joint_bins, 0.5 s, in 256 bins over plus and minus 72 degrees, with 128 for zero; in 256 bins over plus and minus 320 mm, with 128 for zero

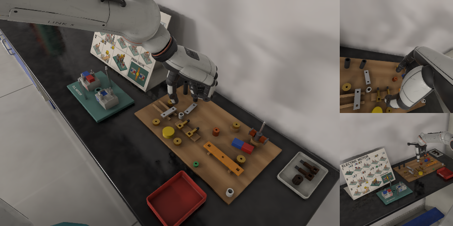R joints 26 21 94 -39 40 37, 656 -337 144, 2 1 -100, 59 -81 1, 52, tips 21 16 177, 21 117 178, 9 62 105, -14 57 94, -30 56 84. Torso joints 530. Base. Camera 185 -518 606, 60 33 -73, 47 -88 -1

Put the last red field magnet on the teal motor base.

137 157 86 105 169 153 98 128 128 128 128 128 128 128 128 128 128 128 128 128 128 128 128 128 128 128
